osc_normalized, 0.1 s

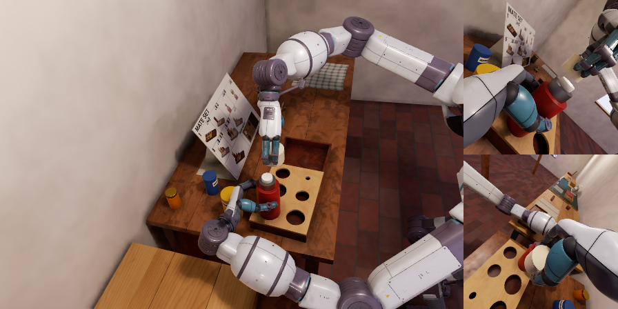R 727 134 287, -1 0 -100, -7 100 0, 61, tips 21 16 153, 30 97 154, 5 97 154. L 741 210 149, -78 -57 -26, -59 81 0, 71, tips 22 -12 153, 30 -103 155, 6 -104 154. Base. Camera 525 887 1027, 31 -66 -69, -94 -31 -13

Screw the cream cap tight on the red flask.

[0.016, 0.108, 0.019, -0.001, 0.005, 0.006, 0.23, 0.000, 0.000, 0.000, 0.000, 0.000, 0.000, 0.000, 0.000, 0.000, 0.000, 0.000, 0.000, 0.000, 0.000, 0.000, 0.06, 0.000, 0.000, 0.000, 0.000, 0.000, 0.000, 0.000, 0.000, 0.000, 0.000, 0.000, 0.000]
